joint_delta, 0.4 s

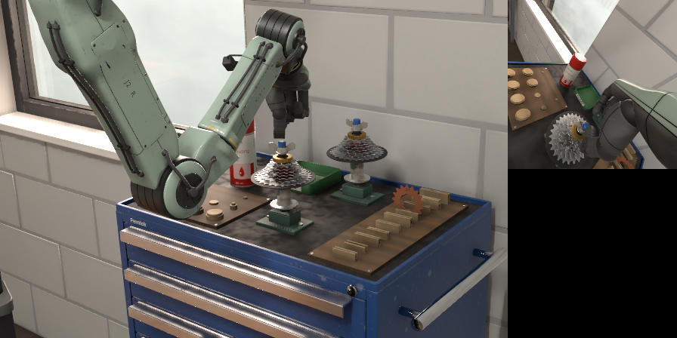R joints -19 17 115 21 -99 -25, 551 260 184, 1 2 -100, 60 80 3, 15, tips 22 32 129, 23 80 130, 8 52 88, -13 49 79. Torso joints 841. Base. Camera -190 -1109 656, 42 85 -33, 89 -46 -5

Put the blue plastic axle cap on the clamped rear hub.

R500508506501486505501t499500500i500500500m499500501r500500500 B500500500
